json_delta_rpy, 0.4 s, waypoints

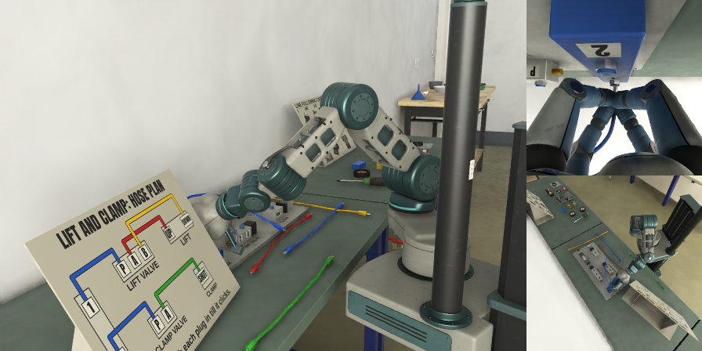R 544 336 74, 81 25 -53, 14 79 59, 5, tips 0 -10 152, 7 0 151, 0 14 154, -13 0 154. Base. Camera -464 916 521, 74 -62 -26, -65 -76 -3

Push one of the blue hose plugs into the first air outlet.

{"arm": {"position": {"x": 0.2, "y": -0.2, "z": 3.2}, "rotation": {"roll": -0.1, "pitch": -0.1, "yaw": 0.1}, "grip": 0.00, "thumb": {"thumb_x": 0.0, "thumb_y": 14.2, "thumb_z": -8.9}, "index": {"index_x": -20.6, "index_y": 0.0, "index_z": -14.9}, "middle": {"middle_x": 0.0, "middle_y": -28.7, "middle_z": -20.3}, "ring": {"ring_x": 27.9, "ring_y": 0.0, "ring_z": -20.2}}, "base": {"forward": 0.1, "left": 0.0, "turn_left": 0.0}}
